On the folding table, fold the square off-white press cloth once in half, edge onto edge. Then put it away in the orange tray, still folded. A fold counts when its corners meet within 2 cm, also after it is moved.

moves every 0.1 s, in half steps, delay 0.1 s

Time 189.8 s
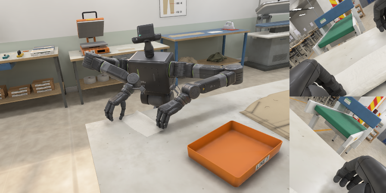C523 R454632498483596478425473440040t516520624i521575626m504575625r487575622l473577609e417570563 L510633476462592490575537555000t514464625i521449626m504449626r487453622l473452609e616592530

R488502520
R491502514t497496501
R494502509
Rt496495501
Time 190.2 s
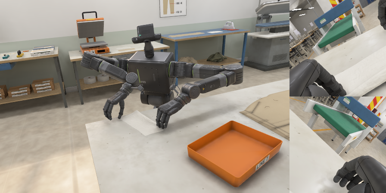C523 R452632501483596477425473440040t517520624i521575626m504575625r487575622l473577609e414569565 L510633476462592490575537555000t514464625i521449626m504449626r487453622l473452609e616592530

Rt495495500
Rt495494500
R496502507t495494500
R495502513t495494500
R496502518
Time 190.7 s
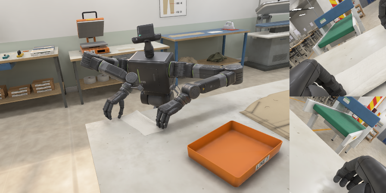C523 R452632501483596477425473440041t516519624i521575626m504575625r487575622l473577609e414569565 L510633476462592490575537555000t514464625i521449626m504449626r487453622l473452609e616592530

R496502520500500500500t495495500
hold
hold
R497490505
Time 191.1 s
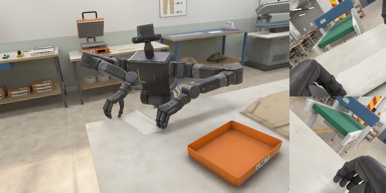C523 R452632503484596477425473440042t515518624i521575626m504575625r487575622l473577609e413569566 L510633476462592490575537555000t514464625i521449626m504449626r487453622l473452609e616592530

R499472506
R509452506t499500500
R525444507t503503500
R545456508t503504500
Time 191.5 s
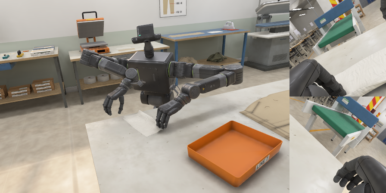C523 R454624504483596477425473440045t512515624i521575626m504575625r487575622l473577609e414565567 L510633476462592490575537555000t514464625i521449626m504449626r487453622l473452609e616592530

R559474509
R565486512
R567490512t501501500
R559494511e555488483
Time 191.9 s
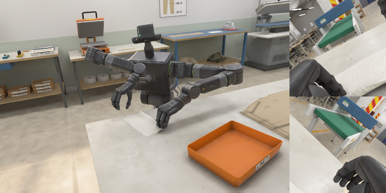C523 R465621506483596478425473440042t514518624i521575626m504575625r487575622l473577609e421563565 L510633476462592490575537555000t514464625i521449626m504449626r487453622l473452609e616592530

R547496510e542496485 Le500494498
R527496508e523506489
hold
hold
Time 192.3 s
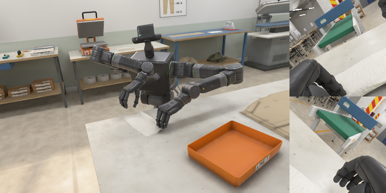C523 R474620507483596478425473440042t515518624i521575626m504575625r487575622l473577609e430562562 L510633476462592490575537555000t514464625i521449626m504449626r487453622l473452609e616592530

hold
R500498502
Lt502488496i500506498m500502499r500496500l498496500
Lt501502499i500492501m499490500r499484501l497486502
Lt500515500i500481501m500481500r499476501l499475501
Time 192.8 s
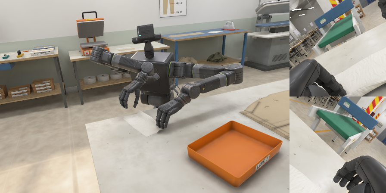C523 R474620507483596478425473440042t515518624i521575626m504575625r487575622l473577609e430562561 L510633476462592490575537555000t515464625i522449626m504448626r487451622l472449610e616592530

Lt500519500i499478500m500477501r500478500l501480500
Lm500486499r501487499
Lt500510500i500492499m500494499r501494499l502494499
Lt500509500l501495499
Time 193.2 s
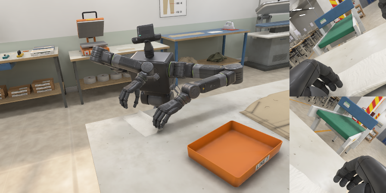C523 R474620507483596478425473440042t515518624i521575626m504575625r487575622l473577609e430562561 L510632476462592489575537555036t515477624i521427626m504426625r487426622l472426610e616592530

Lt500509500
Lt500509501r500499500
Lt500509501
L499500504
L499498504t500508501
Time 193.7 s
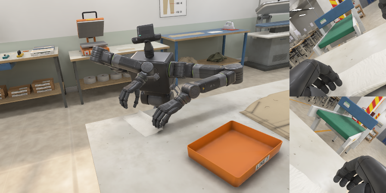C523 R474620507483596478425473440042t515518624i521575626m504575625r487575622l473577609e430562561 L510632476462592489575537555040t515480624i521425626m504425625r487424622l473422609e616592530

L499488504t500508501
L499476504
L500460498t500501500
L500450490501500496500t500496500
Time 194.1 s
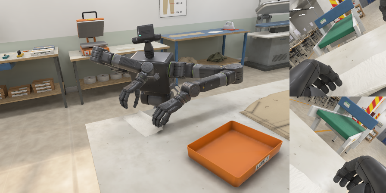C523 R474621507483596478425473440042t515518624i521575626m504575625r487575622l473577609e430562561 L510629476462592490575537555047t515487625i521425626m504425625r487424622l473422609e616591530

L499448475504500491500t500495500
L498456463509500488500t500496500
L497466458511500488500e466470470
L498472463509500488500e464472476
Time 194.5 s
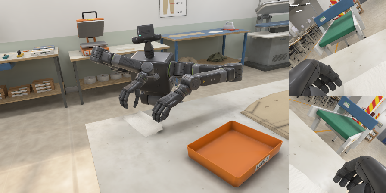C523 R474620507483596478425473440042t515518624i521575626m504575625r487575622l473577609e430562561 L511621471467594493576531556043t515483625i521425626m504425625r487424622l473422609e612588527

L499482477t500499500e477484483
L500494492501500496500e490496492
hold
L499496504500500500500
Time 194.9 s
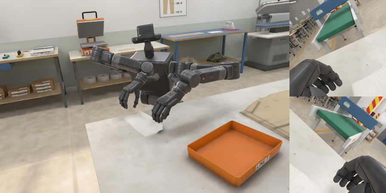C523 R474621507483596478425473440042t515518624i521575626m504575625r487575622l473577609e430562561 L511617465472596497578524557042t515482625i521425626m504425625r487424622l473422609e608584523

L499498504
Rt500501500i500498500m500499500r500499500l500499500
R497500503502506498500r500496500l500496500e500516492
R497500503505514495500t501509499i500494499m500497499e503522488
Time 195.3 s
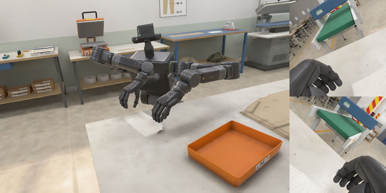C523 R474620507483596478425473440041t515519624i521574626m504575625r487575622l473577609e430562561 L511617465472596497578524558042t515482625i521425626m504425625r487424622l473422609e608584523

R497502503508520493500t500503500i500497500m500497500
R495506503510526492500t500507499i500496499r500499500l500499500
R495504503510530490500t500498500i500501500m500500501
R495504505513530488500t500503500i500498500m500499500
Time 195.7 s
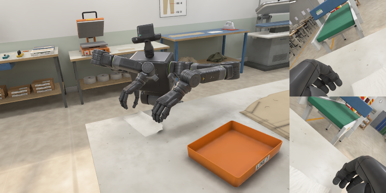C523 R473622507485598487414481452030t515525624i521569625m504572625r487571622l473573609e431566559 L511617465472596497578524558042t515482625i521425626m504425625r487424622l473422609e608584523

R492504507513530488500t500498501i500501501
R493506505513530488500
R493506505512530490500i500501500
R493506505512530490500e512512492
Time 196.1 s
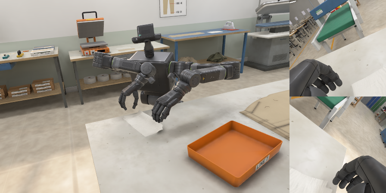C523 R472623509492600500404493473032t515523625i521570626m504571625r487571622l473573609e434570557 L511617465472596497578524558042t515482625i521425626m504425625r487424622l473422609e608584523

R493508505510532490500e515502495
R493510505510532490500e515498497
R495512505510528490500e511504496
R495518505510524490500e508512493
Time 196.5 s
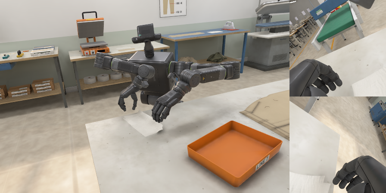C523 R471626509500600508400500492032t515523625i521570625m504571625r487571622l473573609e435570556 L511617465472596497578524558042t515482625i521425626m504425625r487424622l473422609e608584523

R495522503508518493500e506516493
R495526503503510497500e501516494
R497520503
hold
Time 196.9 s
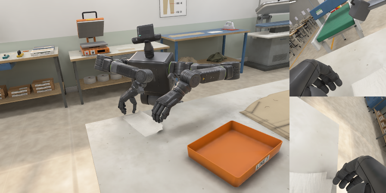C523 R471631510505599512400504503032t515523625i521570625m504571625r487571622l473573609e436573555 L511617465472596497578524558042t515482625i521425626m504425625r487424622l473422609e608584523

hold
hold
R500506502500496500500
R500512502502494500500
R500512502
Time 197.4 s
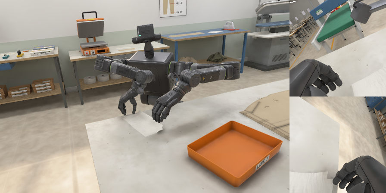C523 R471632510505599512400504502032t515523625i521570625m504571625r487571622l473573609e436573555 L511617465472596497578524558042t515482625i521425626m504425625r487424622l473422609e608584523

R500510502
R500506502
hold
R502504502
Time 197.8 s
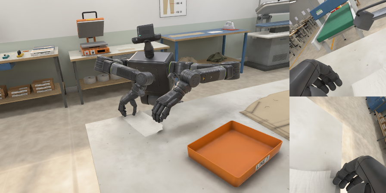C523 R471634510504599512400504501032t515523625i521570625m504571625r487571622l473573609e436574555 L511617465472596497578524558042t515482625i521425626m504425625r487424622l473422609e608584523

hold
hold
R496504501500488500500t500495500i501506501m500505500r500505500l500505500
R494504501498476498500t500493500i501510500m500507500r500507500l500507500
R492502500498470498500i501512500
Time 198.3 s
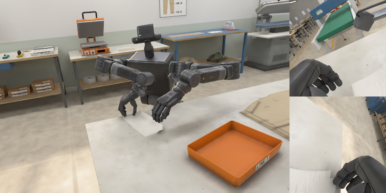C523 R471634509502599512400503495036t515521625i521570625m504574625r487574622l473576609e435574555 L511617465472596497578524558042t515482625i521425626m504425625r487424622l473422609e608584523

R490502500500470498500t500496500i501512501
R487502501500474500500i501509501e476506505
R489504502500478500500e477518501
R493504503500486500500e486516499
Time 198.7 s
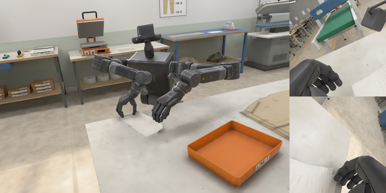C523 R469634509501599512403503478047t515516625i521579625m504578625r487578622l473580609e432573556 L511617465472596497578524558042t515482625i521425626m504425625r487424622l473422609e608584523

hold
hold
hold
R498504502500500500500i500503500
R500504502499500504500
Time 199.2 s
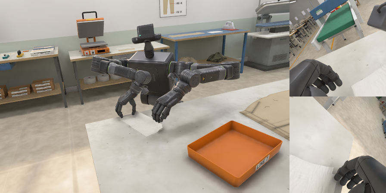C523 R468634509499599512404502472048t515516625i521580625m504578625r487578622l473580609e430575556 L511617465472596497578524558042t515482625i521425626m504425625r487424622l473422609e608584523

Ri500502501
R499504504
Ri501500501
Ri501500500
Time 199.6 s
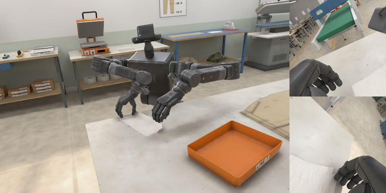C523 R468634509497599511404500472048t515516625i521580626m504578625r487578622l473580609e431574556 L511617465472596497578524558042t515482625i521425626m504425625r487424622l473422609e608584523

R499504504502498498500t500497500i501503500m500503500r500503500l500503500
R498504502502494498500t500492499i500508499m500507500r500507500l500506500
R496504499500492498500t500491499i500509499m500506500
R494504499500492500500t500492500i500509500l500504500
R494502499500492500500i501507500
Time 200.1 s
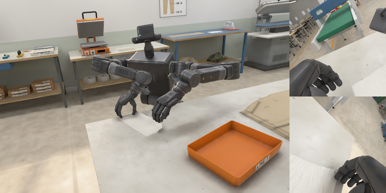C523 R468634509497599511405500469059t515510624i521583625m504583625r487584622l472586609e430574556 L511617465472596497578524558042t515482625i521425626m504425625r487424622l473422609e608584523

R494502499500494498500
R494502501500494498500
R496502501t500506500i500499500m500499500r500496500l500495500
Rt501514499i500494500m500497499
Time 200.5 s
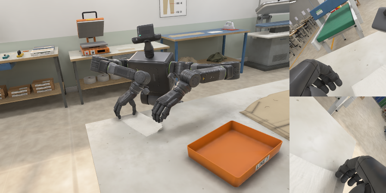C523 R467634508496599511407500464065t515506624i521587625m504584625r487585622l472587609e429574557 L511617465472596497578524558042t515482625i521425626m504425625r487424622l473422609e608584523

Rt501520498i500491500m500495499r500496500
Ri500490500m500495499r500496500l500497500
Rt501508500m500495500r500494500l500495500
Rt500501501i500493500m500495501r500493500l500494500
